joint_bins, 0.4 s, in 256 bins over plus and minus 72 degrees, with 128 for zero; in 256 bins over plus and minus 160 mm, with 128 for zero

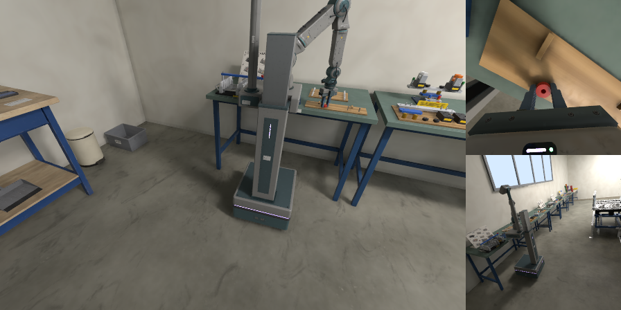R joints 57 43 -1 131 8 5 -98, 251 -305 25, 0 0 -100, 53 -85 0, 28. Torso joints 610. Base. Camera -1295 -133 569, 78 26 -57, 31 -95 0

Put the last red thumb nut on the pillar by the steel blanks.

127 124 127 129 128 131 128 0 128 128 128 128
